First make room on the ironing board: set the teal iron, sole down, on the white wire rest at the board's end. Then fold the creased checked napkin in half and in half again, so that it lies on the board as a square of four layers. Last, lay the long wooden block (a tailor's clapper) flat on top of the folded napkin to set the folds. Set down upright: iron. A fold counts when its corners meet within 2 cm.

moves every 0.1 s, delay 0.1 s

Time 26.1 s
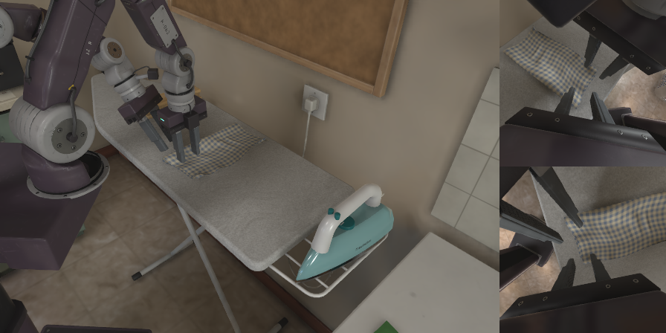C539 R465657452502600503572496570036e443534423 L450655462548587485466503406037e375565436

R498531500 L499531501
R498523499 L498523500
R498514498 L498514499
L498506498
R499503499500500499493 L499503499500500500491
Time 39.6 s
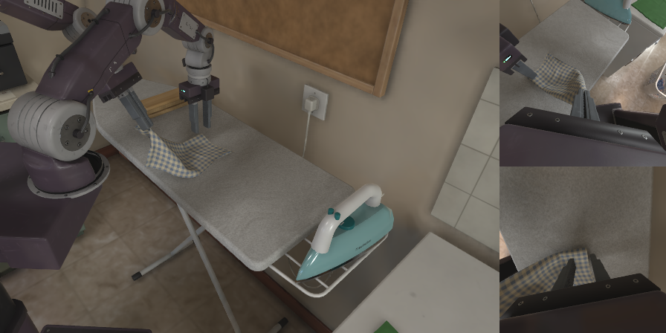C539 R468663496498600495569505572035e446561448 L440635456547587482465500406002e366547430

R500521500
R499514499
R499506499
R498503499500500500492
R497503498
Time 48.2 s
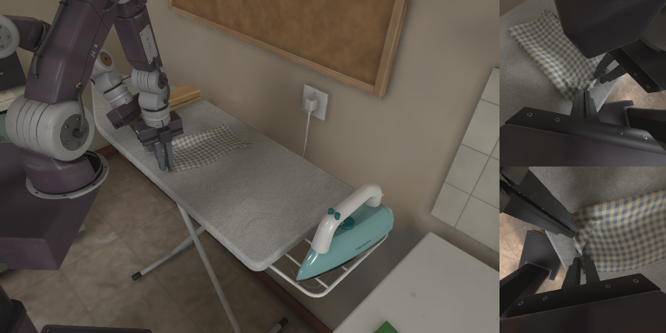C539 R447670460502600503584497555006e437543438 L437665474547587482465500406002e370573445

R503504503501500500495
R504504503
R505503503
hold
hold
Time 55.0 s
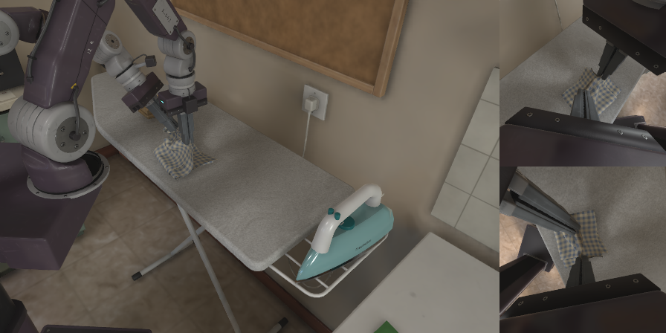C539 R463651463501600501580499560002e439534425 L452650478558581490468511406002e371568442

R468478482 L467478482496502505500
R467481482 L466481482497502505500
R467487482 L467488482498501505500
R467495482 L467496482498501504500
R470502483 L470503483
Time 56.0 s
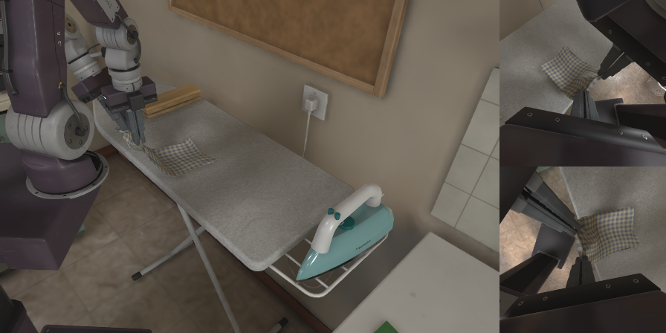C539 R436640447500600500581500559002e424524408 L425640462548586483465501406002e359545434

hold
hold
hold
hold
R507505504500498500500 L506507503
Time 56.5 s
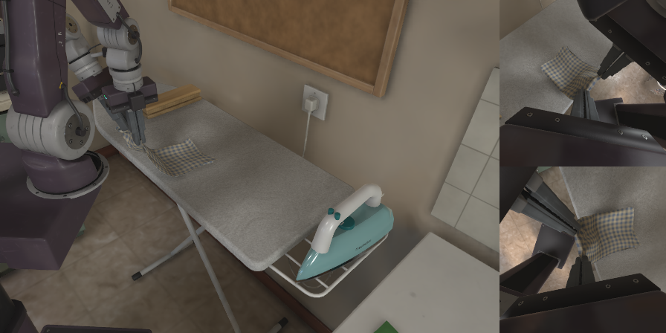C539 R436641447500600500581500559002e424524408 L425640462547586482464500407002e359545434

R517511509500496500500 L514514507
R527509514 L523511513
R532503517 L530504517
R533502517 L533501518501499499500
R532505516 L533503517502499497500
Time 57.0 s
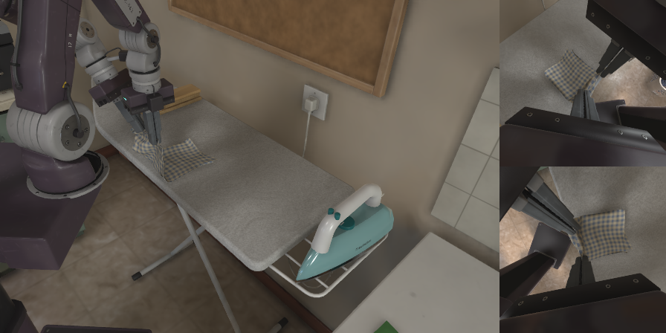C539 R446644453499600499579501562002e430527416 L434644467547587482464500407002e365554438

R530509515 L532507517504499494500
R528513515 L531511517505498491500
R526517514 L529514516506497490500
R523519513 L526517514506497489500
R520520511 L522519512506497489500
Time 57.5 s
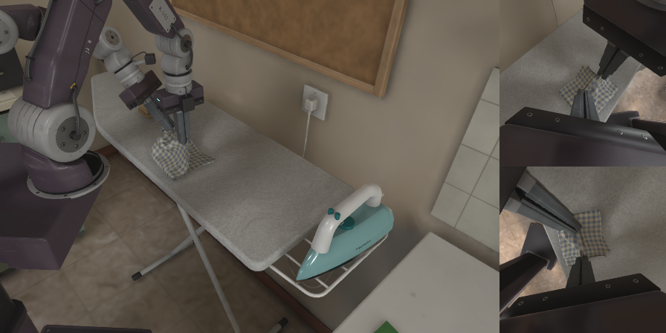C539 R462650462499600499579501562002e440535426 L451650477555582488467509406002e372570442

R517521509 L519520511506497489500
R513521508 L516520509506497490500
R511520507 L513520508505498491500
R510519506 L511520507505498492500
R509517505 L509518506505498493500
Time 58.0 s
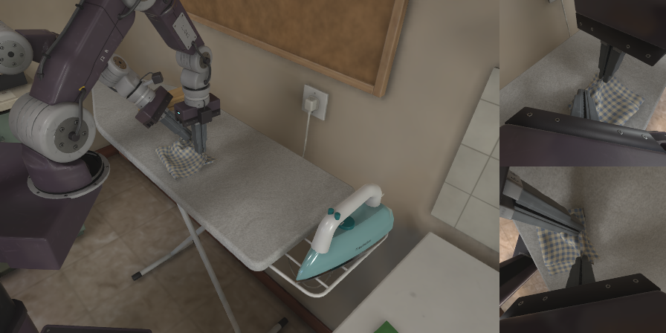C539 R471662468499600499579501562002e448545434 L462661483569572498473523407002e375582444

R505510503 L505510503503498495500
hold
L498499500
hold
hold
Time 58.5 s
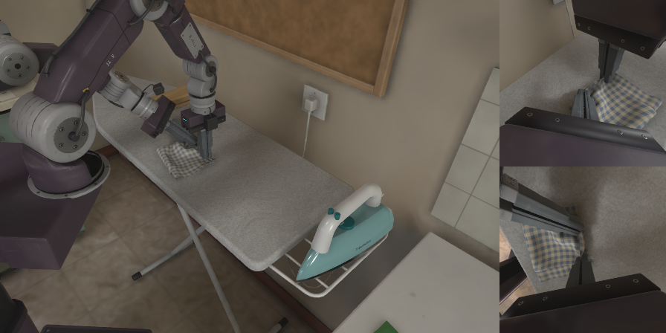C539 R474667470500600500579500562002e451549437 L464666485574567503477529407002e375587444

hold
R499499499500500500528 L499499499500500500528
hold
R499499499
hold
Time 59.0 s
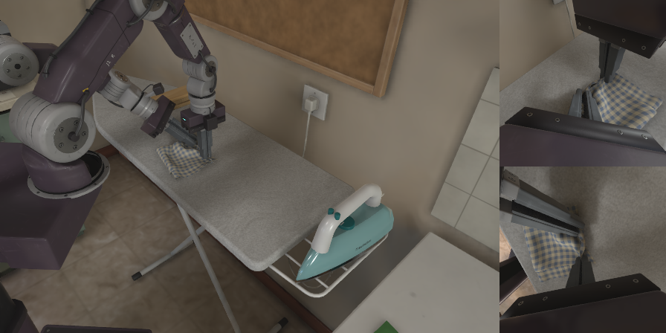C539 R474667470500600500579500562014e451549437 L464666485574568503477529407023e375587444

hold
hold
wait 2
R499488499500500500508 L498484499
R499477499500500500520 L493470499500500501500
R498470499 L476468498500500505500
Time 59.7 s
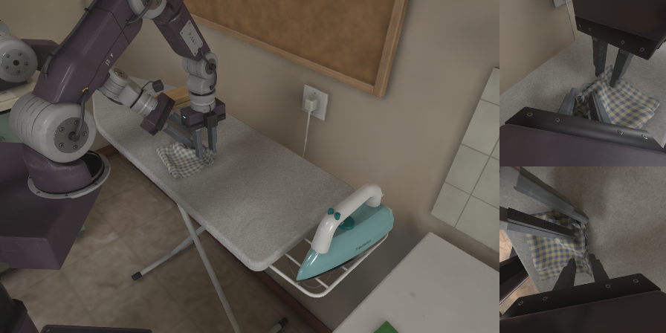C539 R474664470500600500579500562047e450548436 L464662485574568503477529407030e375585444

R498468499500500500506 L458474497500500508500
R499472499 L445482498500500511500
R499479499 L438489499500501513500
R499488499500500500500 L436492499499501513500
L435492498499500514500
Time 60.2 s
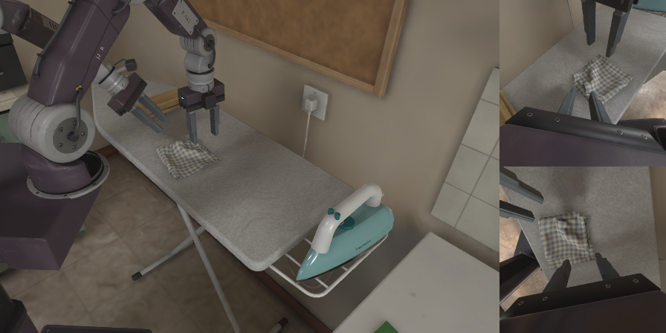C539 R474651470500600500579500562056e446541430 L439651484562579503473525407030e366561443

L435492498499500514500
L435492498499501514500
R499499499 L435492498499501514500
L434492498499500514500
L434492498500500514500
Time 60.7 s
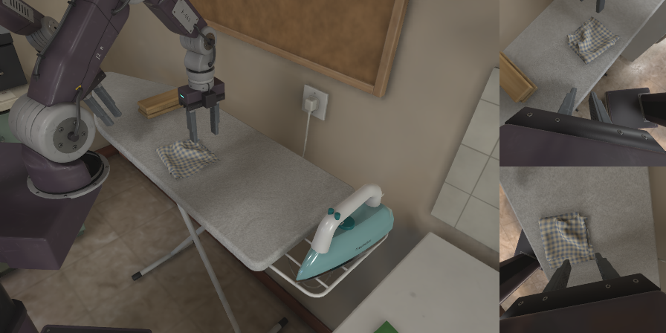C539 R474651470500600500579500562056e446540430 L405647483542591502468517407030e353546439

L435492498500500514500
L435491498499500515500
L434491499499500515500
L434491499500500514500
L436490499500500514500
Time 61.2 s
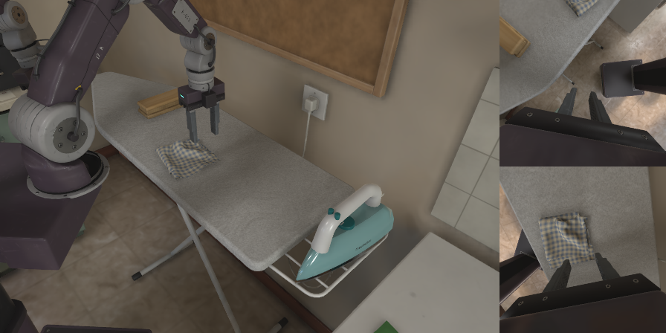C539 R474651470500600500579500562056e446540430 L375643482522598501466509407030e341537434

L441491499499500513500
L449493499499500511500
L464495499500500508500
L478496499500500506500
L489498499
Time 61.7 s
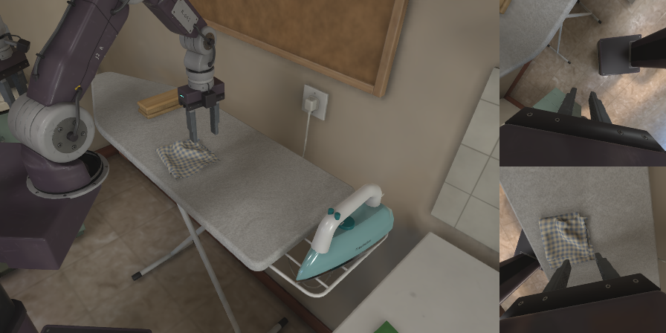C539 R474651470500600500579500562056e446540430 L347639481503600500465501407030e333533431

hold
hold
hold
hold
R486502503500500500483
R473505508500501500460
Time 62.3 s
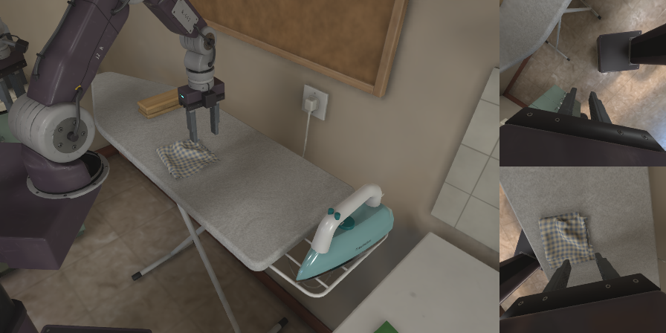C539 R474651470500600500579500562056e446540430 L345638481500600500465500406030e333533431

R462507512500502499460
R456510514501502500460
R457513514501502500484
R462517513500502500500
R470521512500502501500
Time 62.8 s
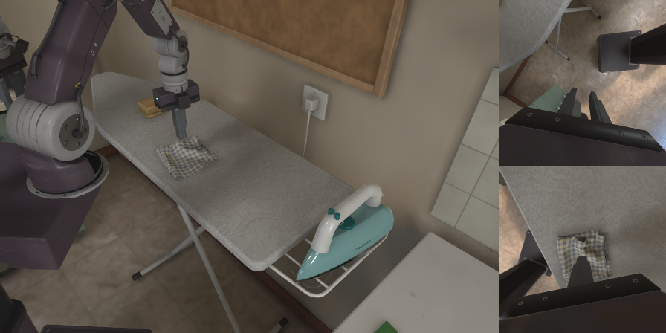C539 R455656476501600500580499559000e437541436 L345638481500600500465500406030e333533431

R479522510
R489518505
R496513501
R499510499
R499509499
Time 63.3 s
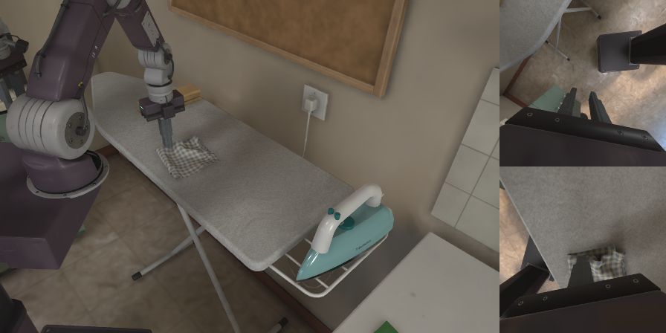C539 R445666480500600499581500558000e434547443 L345638481500600500465500406030e333533431

R499509499
R499509499
R497505498
R494501495500498500500
R492501494500497500500
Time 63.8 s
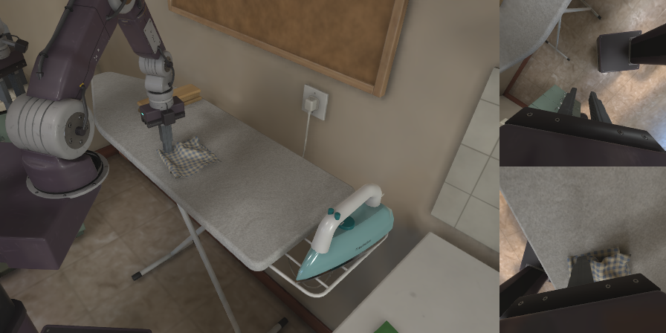C539 R445670480500600500581500558000e434549445 L345638481501600500465500406030e333533431

R492502493
R492502493500498500500
R491501492499497500500
R491502493499497500500
R492500493
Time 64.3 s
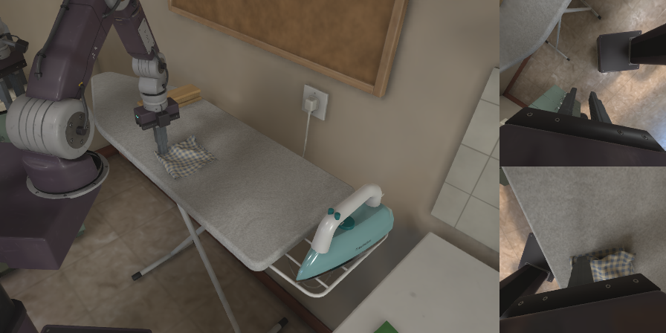C539 R441670477501600500579499562000e432548444 L345638481500600500465500406030e333533431

R494493494500499501500
R497485497
R499480498
R500481499
R500489499
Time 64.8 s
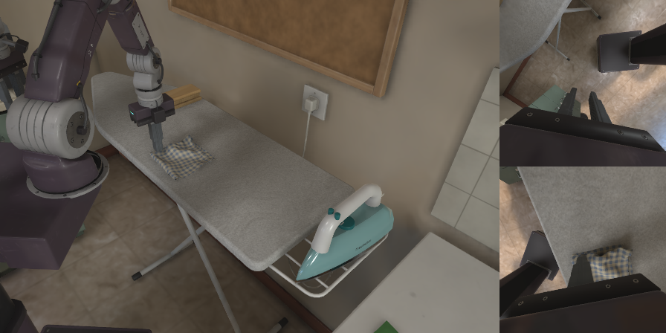C539 R439665476500600501577500563000e431544441 L345638481500600500465500406030e333533431

hold
hold
hold
hold
R510497491500499500500
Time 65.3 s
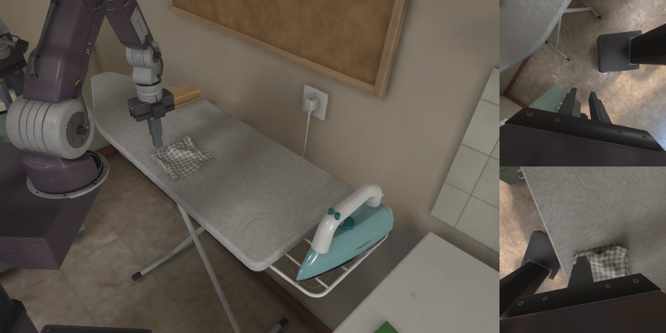C539 R439663476500600500578500563000e430542440 L345638481500600500465500406030e333533431

R522496483500498500500
R531496477500498500500
R535498474500497499500
R535502474500497499500
R533507476499497499500
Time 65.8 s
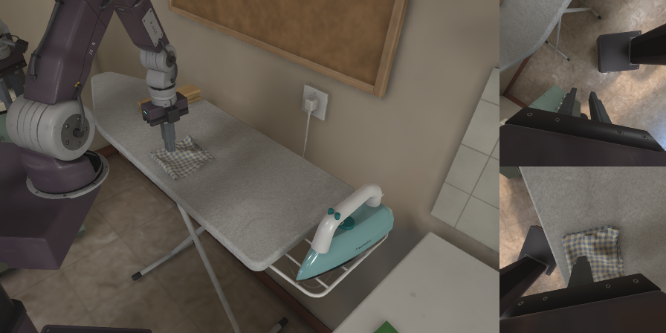C539 R451661467500600501575500566000e438540435 L345638481501600500465500406030e333533431

R529511478499498499500
R524512483500498499500
R513512489
R505510495
R500509498
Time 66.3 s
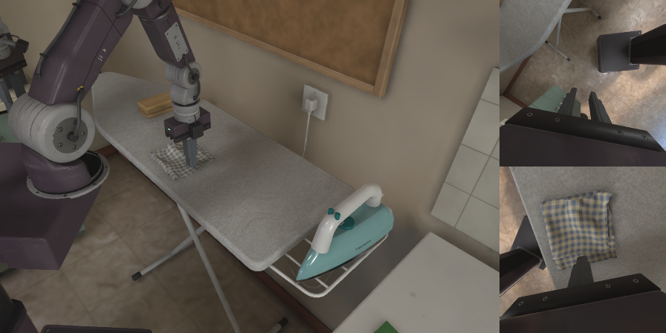C539 R465667458499600501573500569000e448543432 L345638481501600500465500406030e333533431

R499508499
R497505498
R495501496
R494501495
R493501494
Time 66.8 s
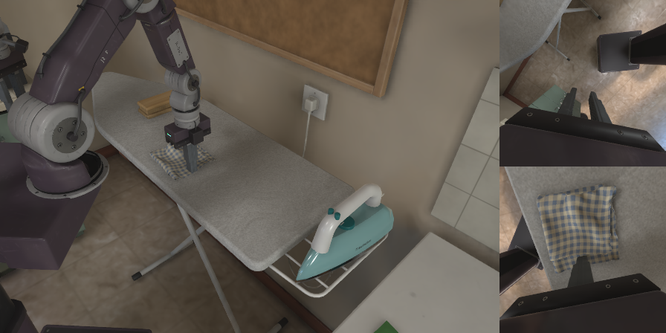C539 R465670457500600501573499569000e449545434 L345638481500600500465500406030e333533431

R492501493
R492500494
R494494495
R497487497
R499484499
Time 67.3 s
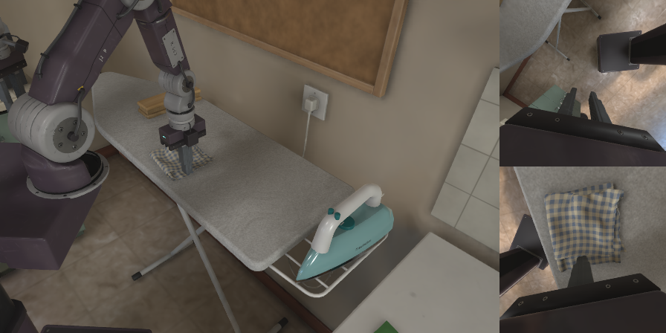C539 R462670455500600501573499569000e447543433 L345638481500600500465500406030e333533431

R499485499
R499490499
hold
hold
hold
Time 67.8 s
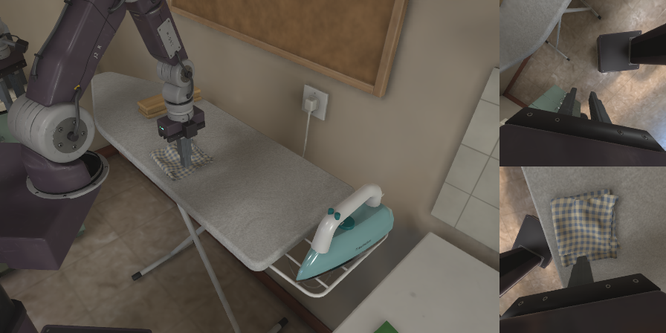C539 R462664455500600500573499569000e445539430 L345638481500600500465500406030e333533431

hold
R501500500500510500510
R503500501500521501500
R505500502501529501500
R507500502501534501504
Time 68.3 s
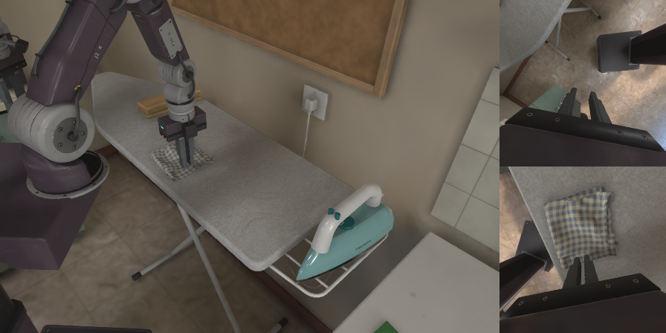C539 R462664455500600500579500561010e446540430 L345638481500600500465500406030e333533431

R507499502501537501500
R506499502501537502505
R506500503501536502500
R506500503501536502505
R506500502500536502500
